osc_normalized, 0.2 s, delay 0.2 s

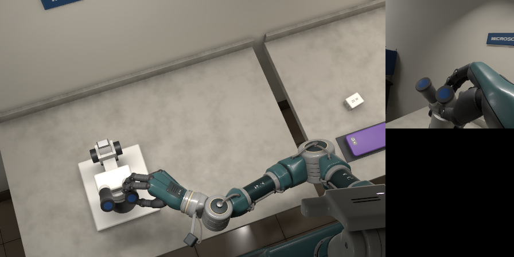R 374 322 1085, 32 75 -58, 68 24 69, 30, tips 15 23 124, 24 68 125, 6 68 125, -10 43 56, -22 42 51. Base. Camera 50 321 2373, 32 -15 -94, -35 -94 3

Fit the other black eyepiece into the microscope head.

[0.002, 0.001, -0.001, 0.000, 0.000, 0.000, 0.26, 0.000, -0.015, 0.001, 0.002, 0.014, 0.002, 0.000, 0.013, 0.002, 0.000, 0.000, 0.000, 0.000, 0.000, 0.000, 0.000, 0.000, 0.000]
